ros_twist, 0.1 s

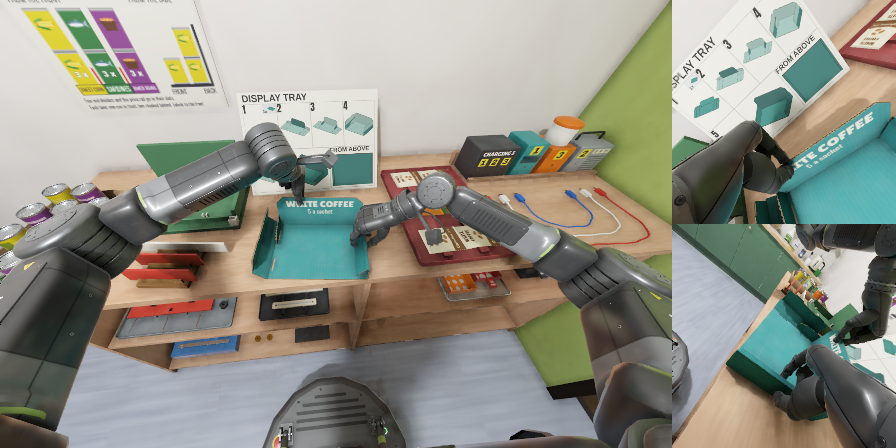R 453 -114 26, 7 12 -99, 9 99 13, 5, tips 15 37 123, 17 69 125, 7 45 63, -10 43 56, -22 41 51. L 566 47 94, -3 0 -100, -99 10 3, 0, tips 15 -39 124, 17 -50 125, 6 -45 62, -10 -43 56, -22 -42 51. Base. Head -5 44. Camera 107 -8 496, 67 -6 -74, -9 -100 1

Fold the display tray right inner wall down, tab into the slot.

right_twist: {linear: {x: 0.005, y: 0.008, z: 0.001}, angular: {x: -0.36, y: 0.01, z: -0.02}}
right_gripper: {position: 0.000}
right_thumb: {thumb_x: -0.010, thumb_y: -0.067, thumb_z: 0.025}
right_index: {index_x: -0.024, index_y: 0.016, index_z: 0.005}
right_middle: {middle_x: -0.010, middle_y: -0.010, middle_z: 0.111}
right_ring: {ring_x: 0.001, ring_y: -0.032, ring_z: 0.102}
right_little: {little_x: 0.007, little_y: -0.020, little_z: 0.081}
left_twist: {linear: {x: 0.000, y: 0.000, z: 0.000}, angular: {x: 0.00, y: 0.00, z: 0.00}}
left_gripper: {position: 0.000}
left_thumb: {thumb_x: 0.000, thumb_y: 0.000, thumb_z: 0.000}
left_index: {index_x: 0.000, index_y: 0.000, index_z: 0.000}
left_middle: {middle_x: 0.000, middle_y: 0.000, middle_z: 0.000}
left_ring: {ring_x: 0.000, ring_y: 0.000, ring_z: 0.000}
left_little: {little_x: 0.000, little_y: 0.000, little_z: 0.000}
cmd_vel: {linear: {x: 0.000, y: 0.000}, angular: {z: 0.00}}
head: {pan: 0.00, tilt: 0.00}
